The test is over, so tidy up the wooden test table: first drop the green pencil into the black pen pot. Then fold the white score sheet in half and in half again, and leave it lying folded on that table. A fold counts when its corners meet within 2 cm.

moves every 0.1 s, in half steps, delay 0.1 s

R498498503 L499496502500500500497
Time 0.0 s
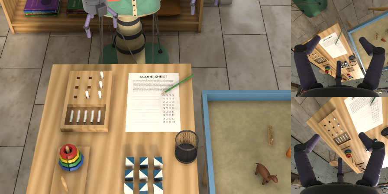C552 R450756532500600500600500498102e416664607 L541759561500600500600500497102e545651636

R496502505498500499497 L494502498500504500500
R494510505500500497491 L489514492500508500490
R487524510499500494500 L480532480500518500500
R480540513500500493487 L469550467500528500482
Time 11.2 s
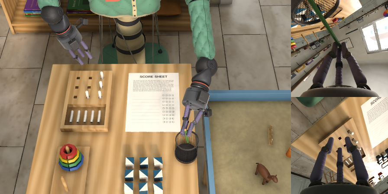C552 R428810547534594499594466498036e391684600 L522797446466531411593500464012e532741580

L502526514
hold
hold
hold
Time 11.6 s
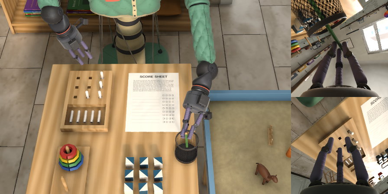C552 R428810547534594499594466498036e391684600 L523802448465531412593500463024e532746581

hold
hold
hold
hold
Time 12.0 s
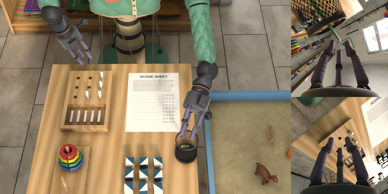C552 R428810547534594499594466498036e391684600 L523802448465531412593500463030e532746581

hold
L497494508
hold
hold
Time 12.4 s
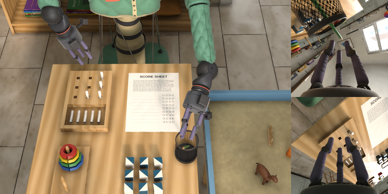C552 R428810547534594499594466498036e391684600 L523802448465531412593500463030e532746581

hold
hold
L505484521500500500503
L511472538500500500509e521450515
L518456560501502498500e534414528
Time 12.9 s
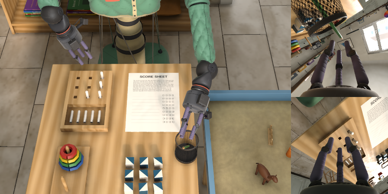C552 R428810547534594499594466498036e391684600 L522802448465531412593500463030e532745581

L517450575504506495500e539396534
L508458583507512488513
L494476585513520480500
L481496580517526473500
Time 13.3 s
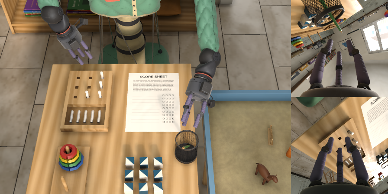C552 R428810547534594499594466498036e391684600 L525795458464533413592498461043e538730587

L472512571521530468500
L467520565524532468504
L466526559524532468500
L464528558522532467503
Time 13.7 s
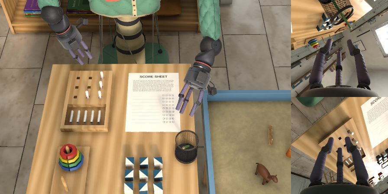C552 R428810547534594499594466498036e391684600 L522796470458547422585489448047e541718590

L464528555522532467500
L466530557522532467500
L466530557522532467500
L466530557522532467504
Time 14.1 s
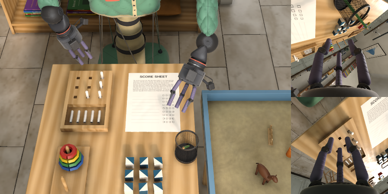C552 R428810547534594499594466498036e391684600 L517801478456564437571482432050e541711588

L466528557522532467500
L467530555522532467500
L467528555522532467500
L468530556523530465504
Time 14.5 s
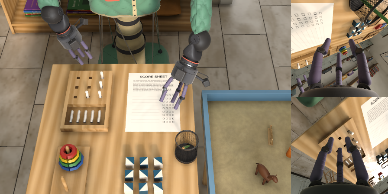C552 R428810547534594499594466498036e391684600 L511807487459578453555479419054e539706586

L468530556523530465500
L470528555523530465500
L470526555522532467500
L471528556522532467504
